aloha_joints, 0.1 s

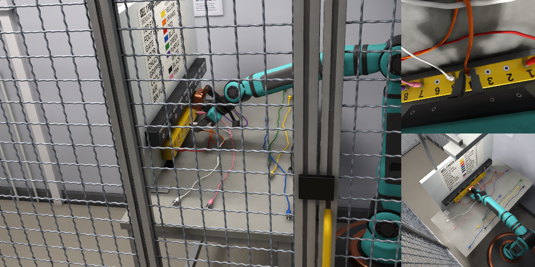R joints -11 -3 114 19 23 -24, 747 166 71, 68 27 -68, -37 93 0, 13. Camera -253 1452 901, 54 -70 -47, -82 -57 -9
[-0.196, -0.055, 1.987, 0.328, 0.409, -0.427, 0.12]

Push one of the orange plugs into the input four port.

[-0.196, -0.055, 1.987, 0.329, 0.409, -0.428, 0.00]
